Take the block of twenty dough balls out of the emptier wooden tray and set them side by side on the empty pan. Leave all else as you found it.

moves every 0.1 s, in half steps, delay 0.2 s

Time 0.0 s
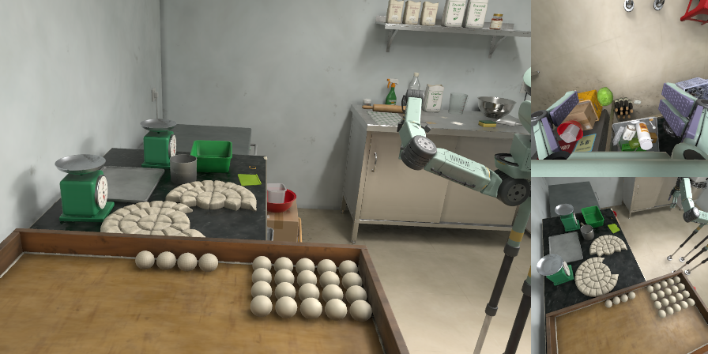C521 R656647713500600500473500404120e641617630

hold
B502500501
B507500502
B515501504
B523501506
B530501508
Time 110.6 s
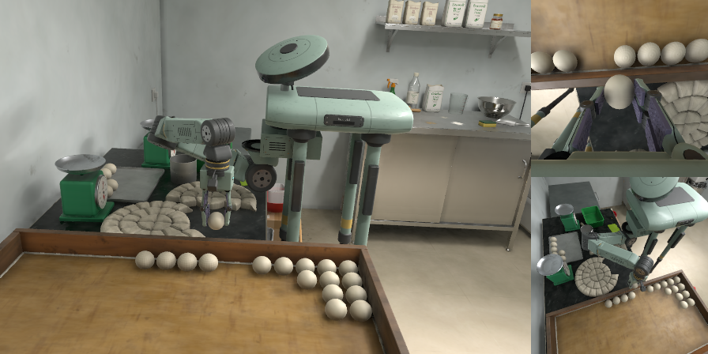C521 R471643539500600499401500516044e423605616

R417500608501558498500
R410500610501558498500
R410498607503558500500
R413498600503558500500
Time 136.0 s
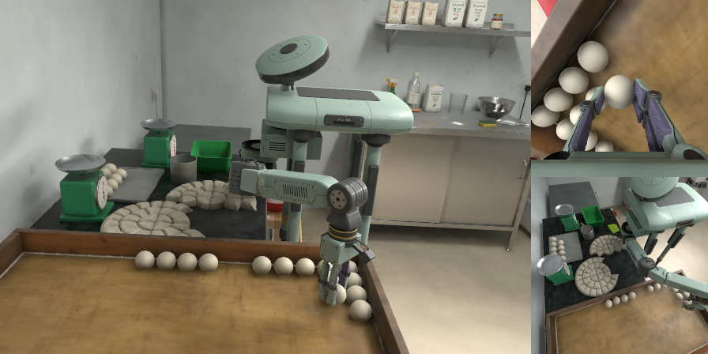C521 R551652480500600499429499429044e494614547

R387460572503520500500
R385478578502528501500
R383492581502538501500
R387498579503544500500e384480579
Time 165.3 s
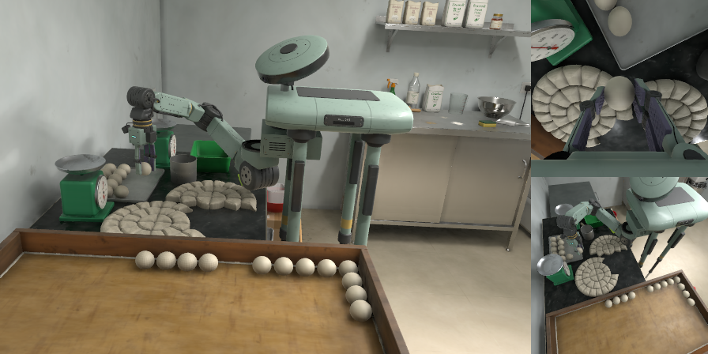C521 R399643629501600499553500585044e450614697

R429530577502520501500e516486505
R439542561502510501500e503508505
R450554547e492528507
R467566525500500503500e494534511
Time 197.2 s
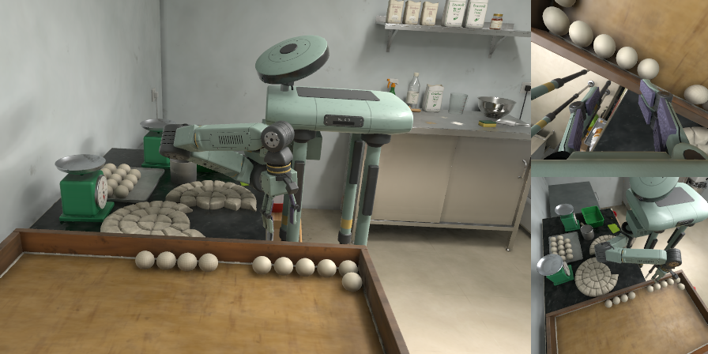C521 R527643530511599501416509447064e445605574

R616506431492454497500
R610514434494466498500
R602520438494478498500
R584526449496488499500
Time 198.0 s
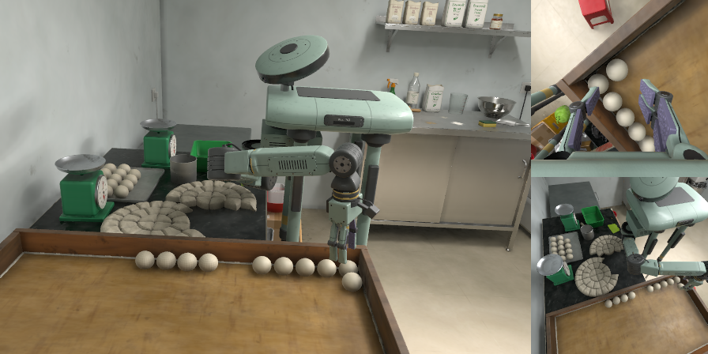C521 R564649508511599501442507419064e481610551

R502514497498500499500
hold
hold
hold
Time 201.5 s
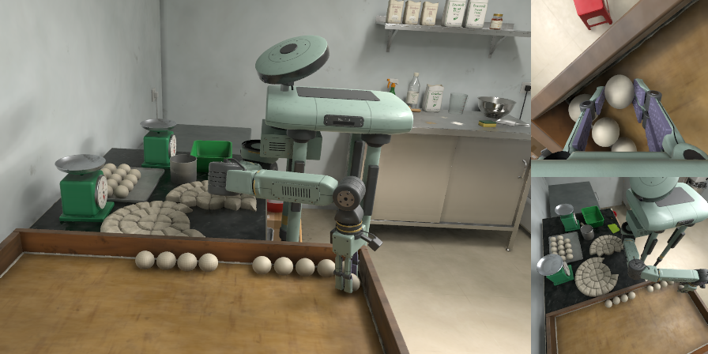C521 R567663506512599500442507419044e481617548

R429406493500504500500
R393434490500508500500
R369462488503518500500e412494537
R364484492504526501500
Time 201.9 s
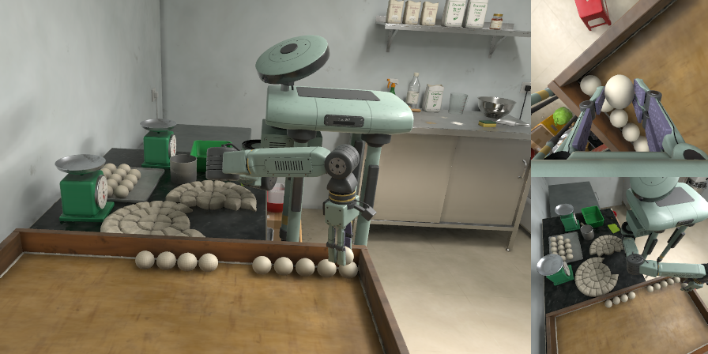C521 R553645505512599499439507421044e474609554

R360496497506534502500
R360500499506542502500
R362500501506546502500
R362500503506548502500
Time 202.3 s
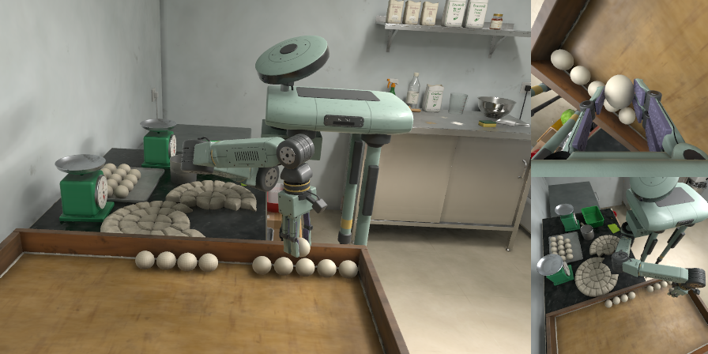C521 R525643504512599500423509437044e455609564

R366502509505548504500
R365504513506550505500
R366504521506550505500
R367500533505548507500e445498573
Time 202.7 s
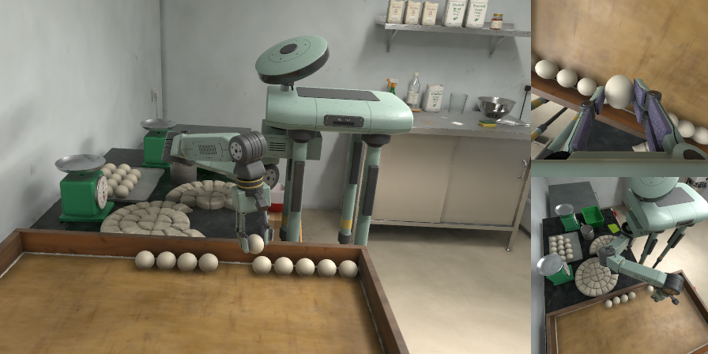C521 R496643506510600499406509469044e441608578

R376500550503548505500
R378502564503550505500
R384502576503548505500
R389500583503548505500
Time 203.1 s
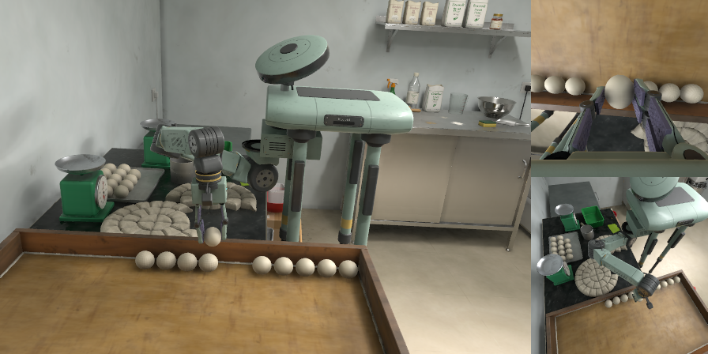C521 R470643516507600499400507504044e429607595

R395500588503550505500
R395502591503550505500
R398500590502548504500
R397498592503548502500
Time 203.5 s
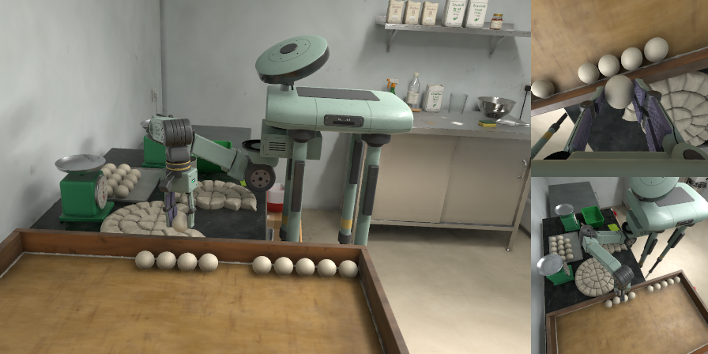C521 R447644534503600499408503539044e423606619

R399498596503550502500e498504606
R406498599503548502500e503506602
R411500606502548504500
R418500611500548503500
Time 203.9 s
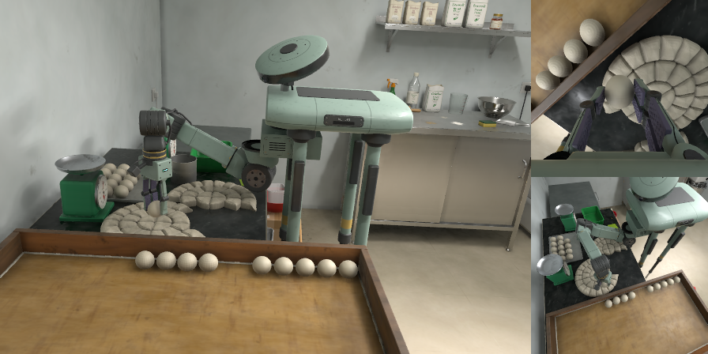C521 R427644555501600499427501568044e422606642

R424500613502548501500
R427498618502550501500
R432496622502550504500
R437496621501548506500
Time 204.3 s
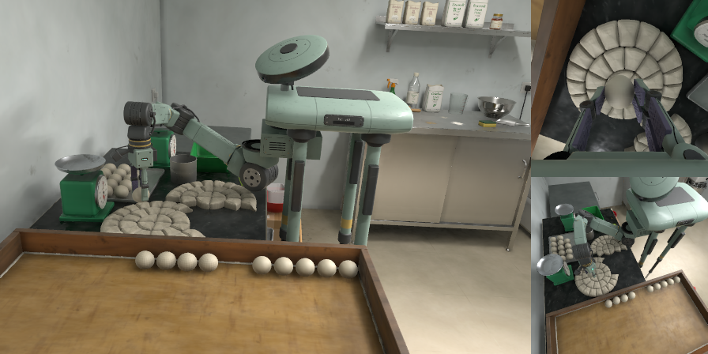C521 R411644579500600499456501590044e428607664

R442498622501548506500e548508584
R445498625501550506500e551510581
R451498627501550506500e556506575
R455496628499550507500e559504570
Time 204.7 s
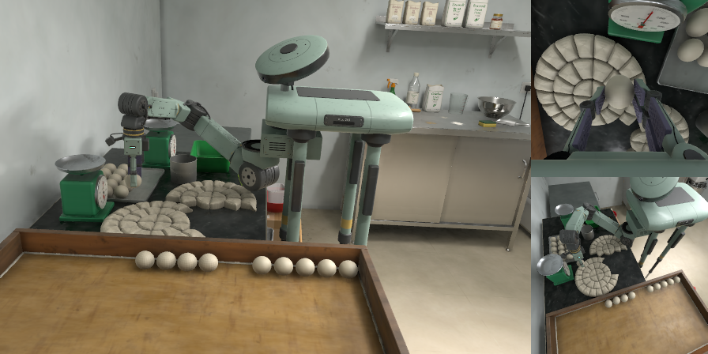C521 R399643604496600500489500599044e438609682

R462498628499548507500e562508567
R467500632498550506500e564510564
R471500633498548506500e563508555
R472500636498548506500e560514550
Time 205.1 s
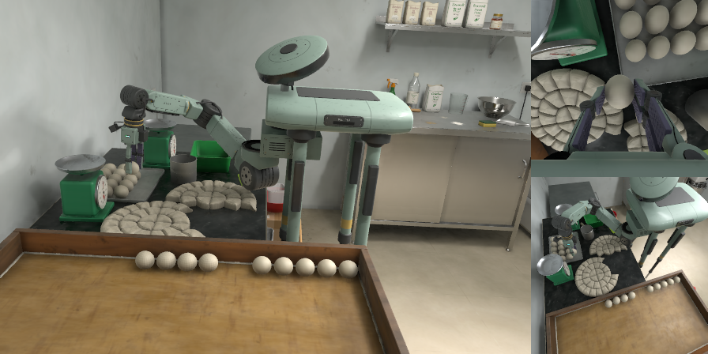C521 R391643631492600500525502597044e451610697

R473500634496546505500e556512542
R475504635498546503500e553512537
R478504628498538503500
R480506619499528502500
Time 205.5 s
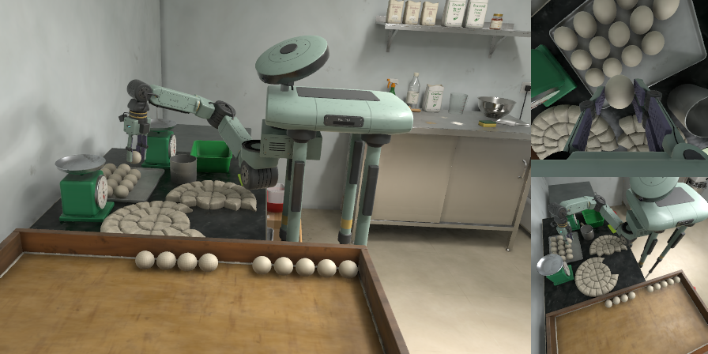C521 R386643660489599501556506583044e464613706

R480516612499520502500
R481528605500514500500
R483544589
R487556568
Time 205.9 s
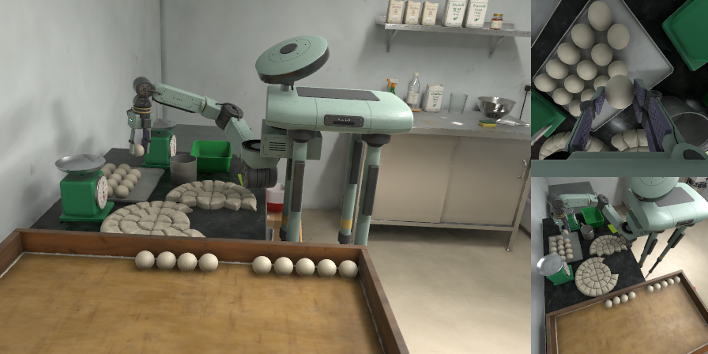C521 R382646684488599501569507572044e470617710

R491564544502500501500
R493568522
R493562502
R490558497
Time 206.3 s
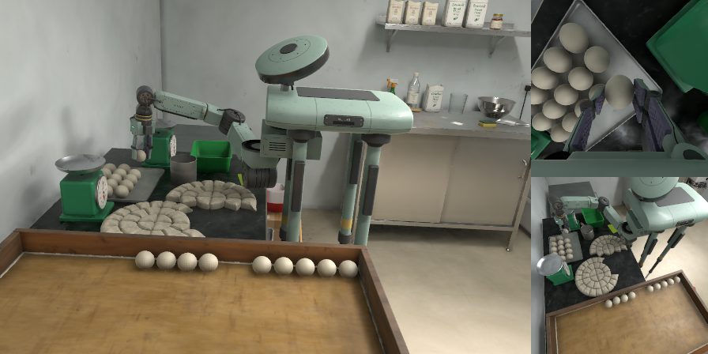C521 R380659695488599501570507571044e472624713

R491546495
R492540497
R494526498
R496518499500500500516
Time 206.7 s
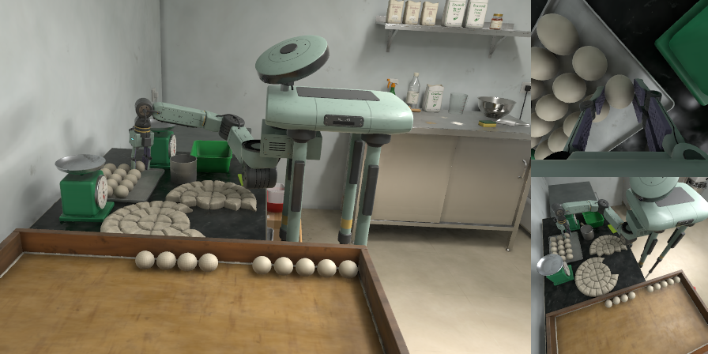C521 R378670694488599502570507571044e471629714

R498510499
hold
hold
hold
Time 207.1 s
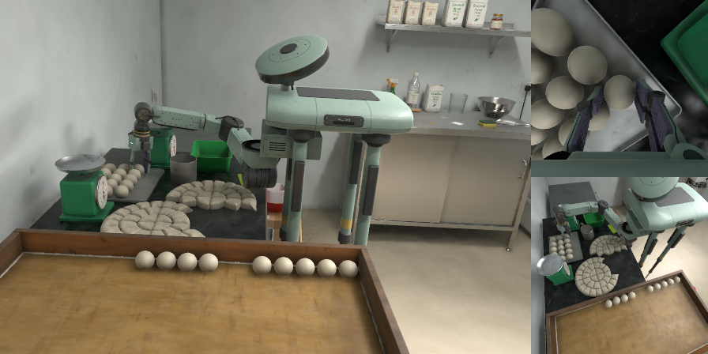C521 R378672694488599502570507571059e471630714

hold
R500462500
R502424494
R514394476
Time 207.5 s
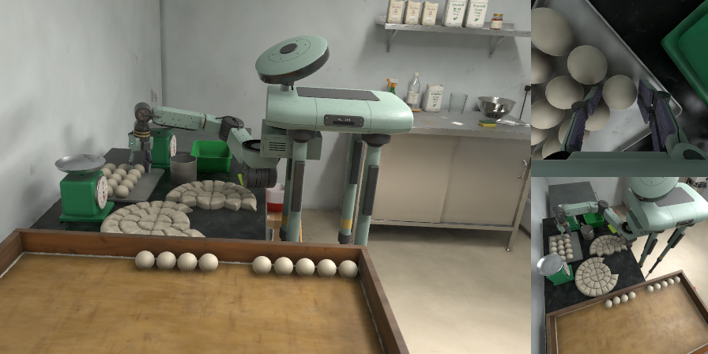C521 R378670694488599502570507571060e471629714

R529394454500496500500e504452488
R546406429500490500500e507458491
R558426408501480498500
R565458398504466498500
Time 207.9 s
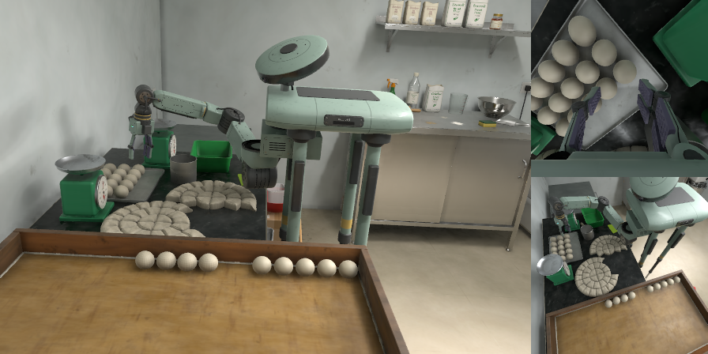C521 R383649685487599501567508574060e471618711

R567480392505454497500
R566496391505446494500
R563502392505444491500
R562502396503444490500e488472483
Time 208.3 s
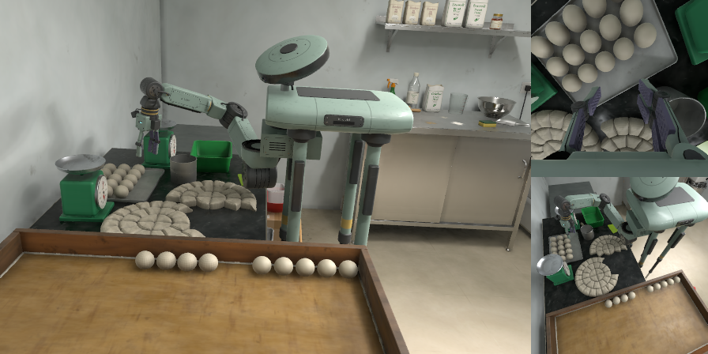C521 R396643663489599502543503590060e472614710

R565502396501442488500e485470480
R569502394500442490500
R566504397499444492500
R567504400499442492500
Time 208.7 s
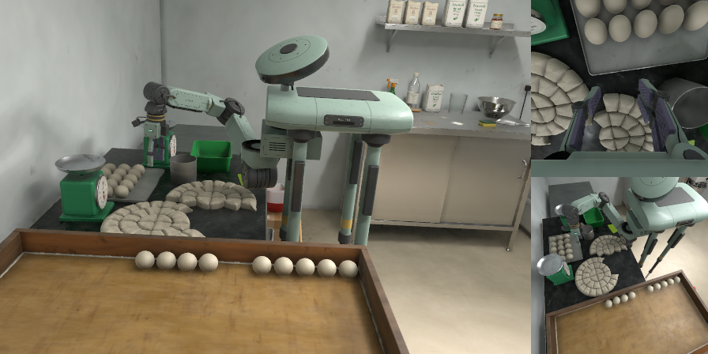C521 R409643641494600501504499600060e468610706

R564500403499444492500
R565500396501442493500
R561500393499442494500
R564500393500442497500
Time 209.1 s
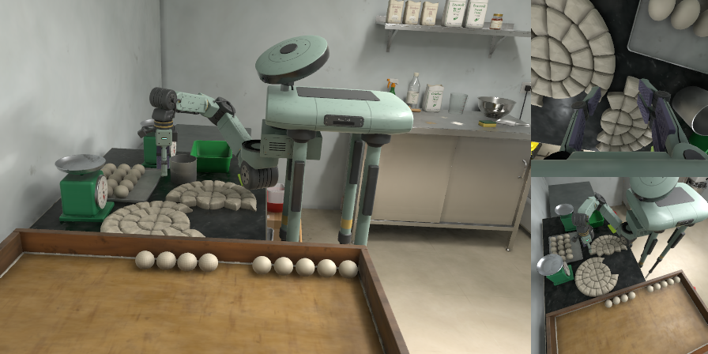C521 R422643621499600501464499593060e457608700

R566500397500444497504e422498428
R565500398501444498500e419500413
R563502394501442498500
R569502396502442497500
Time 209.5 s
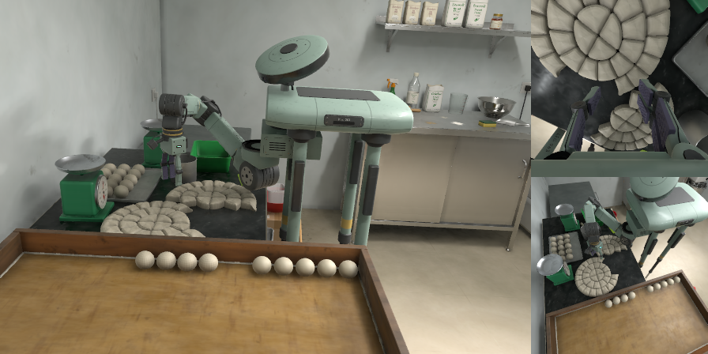C521 R435643599500600502430499571064e442606684

R577502400502442497500
R580502408505444497500
R581502411505444497500e449504365
R585500412504444495500e452514355
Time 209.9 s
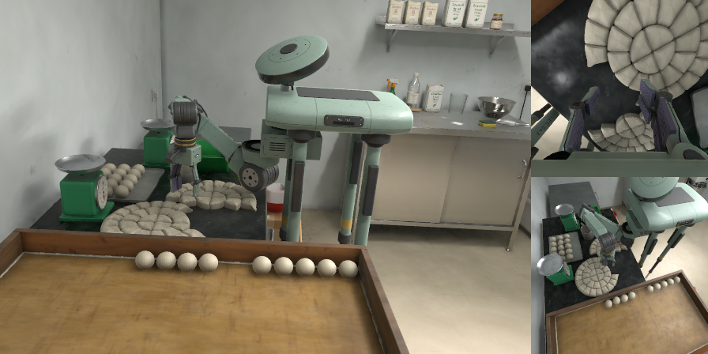C521 R450643578500600505407498537064e431601661

R587502413504444495500e472506358
R584500416504446495500
R587500413504442495500
R586500410503444492500
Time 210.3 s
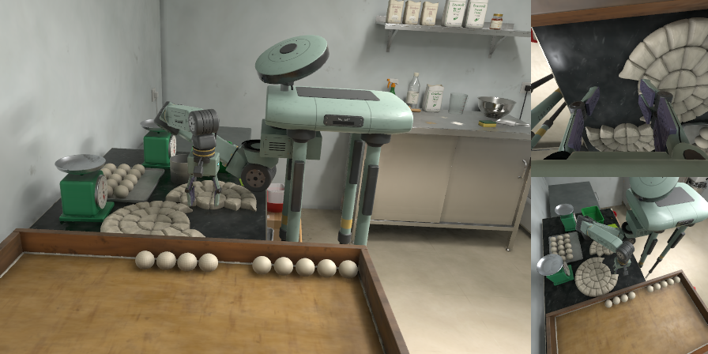C521 R468643560500600509400500497064e424601631

R589500410503444492500
R589500413501446493500
R591502414499448494500
R587510416499458494500
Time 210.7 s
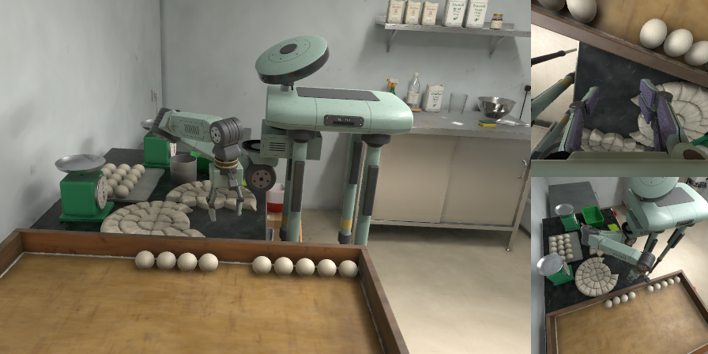C521 R486643542500599513410505458064e430600602

R584518416498470496500
R569526429498484496500
R551528446497494498500
R531528464
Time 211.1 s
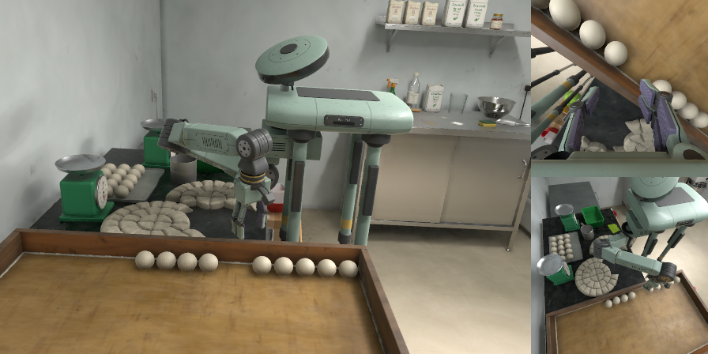C521 R503646525500599513422508438064e441602581

R517526478
R506520489
R502514494
hold
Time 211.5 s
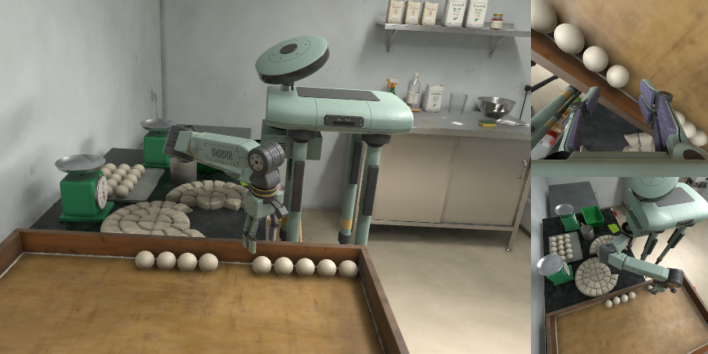C521 R508652520500599512422508437064e445604575

hold
hold
R499530504
R499562507
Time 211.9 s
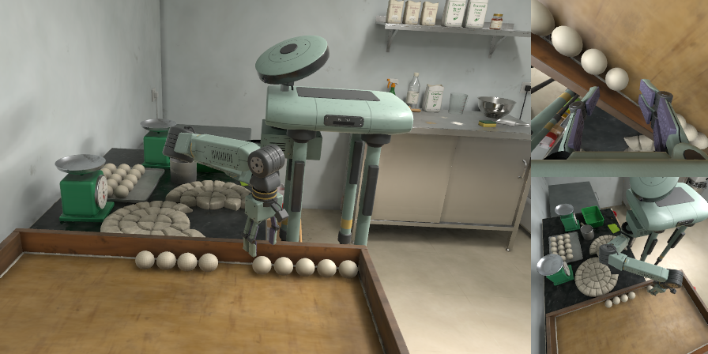C521 R508652519500599512422508438064e445605575

R498572509
R496556505
R487534494
R478518485
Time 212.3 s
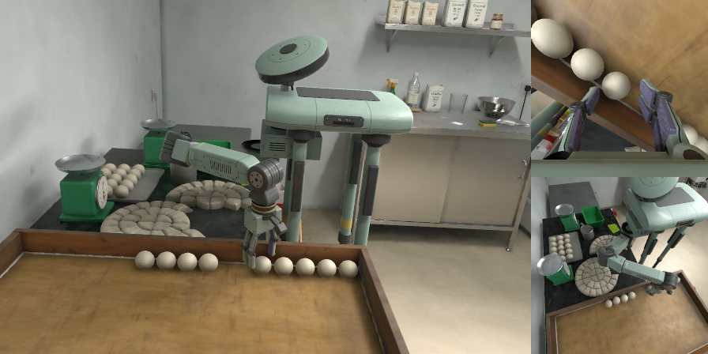C521 R508665521500599512422508438064e442610575

R488516493
R503524505500500500479
R508520509
hold
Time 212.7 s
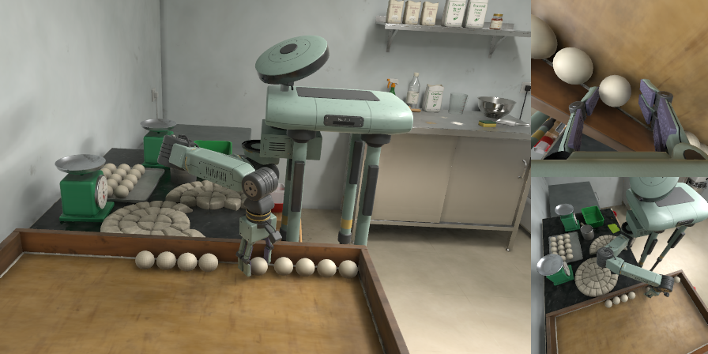C521 R506669520500599512422508438064e441612575

hold
hold
hold
hold
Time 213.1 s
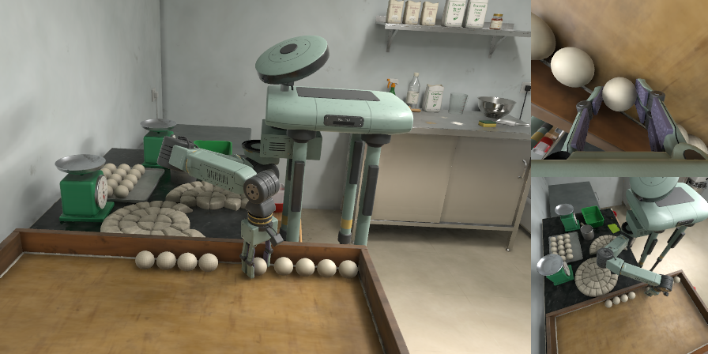C521 R506670520500599512422508438049e440612575

hold
hold
hold
hold
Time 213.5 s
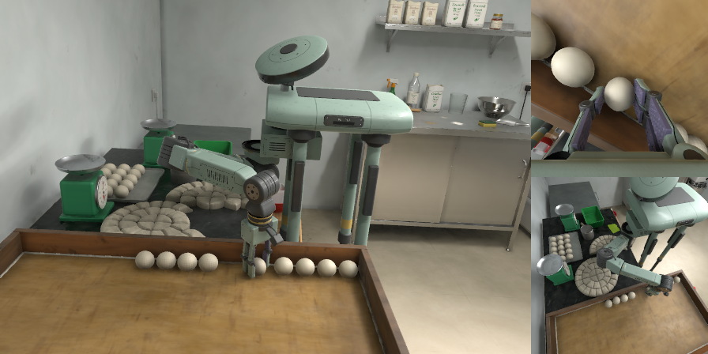C521 R506670520500599512422508438044e440612575

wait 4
R501470498
R498436499
R491404498
R474394500
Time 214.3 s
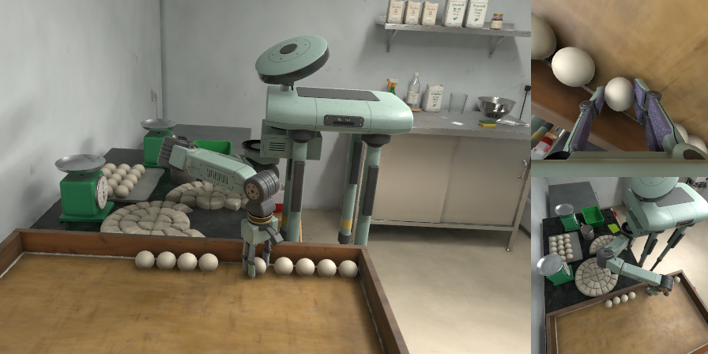C521 R506666520500599512422508438044e441610576

R437406506500510503500
R401436516500522503500
R387464530499538504500e453488575
R400484546501548506500
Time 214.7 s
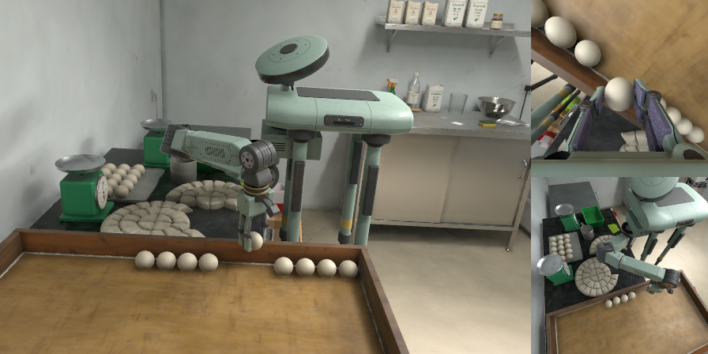C521 R498646521500599512419507441044e439602584

R419496561499554507500e453500582
R433500572497556508500e453510585
R442500574495556506500e461506591
R442500577496558505500
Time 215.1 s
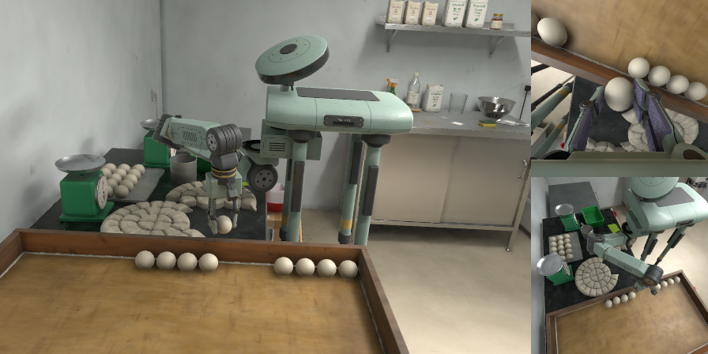C521 R478643531500599510404503471044e429602602

R445500573496556505500
R446500575496556505500
R445500576498556503500
R443500575496556502500
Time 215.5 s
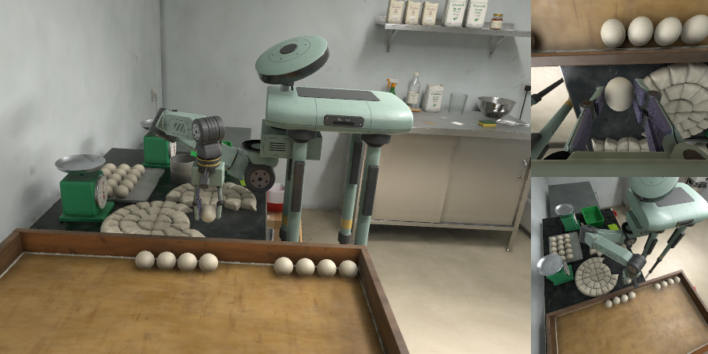C521 R467643547500600506401499512044e425601624

R446500572496556502500
R445500573496556502500
R445500573496556502500e518508603
R445500573497556500500
